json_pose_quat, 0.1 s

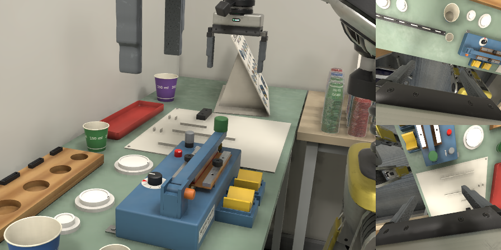R 331 -188 1067, 0 1 -100, 100 0 0, 110. L 302 393 1183, 0 0 -100, 0 -100 0, 110. Base. Camera 122 837 1261, 28 -90 -32, -95 -31 4
{"right": {"position": [0.331, -0.188, 1.067], "rotation": [0.004, -0.706, -0.708, -0.005], "gripper": 0.110}, "left": {"position": [0.302, 0.393, 1.183], "rotation": [0.001, 1.000, 0.001, 0.000], "gripper": 0.110}, "base": [0.000, 0.000, 0.000]}

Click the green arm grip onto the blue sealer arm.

{"right": {"position": [0.330, -0.214, 1.077], "rotation": [0.003, -0.706, -0.708, -0.002]}, "left": {"position": [0.302, 0.393, 1.182]}}
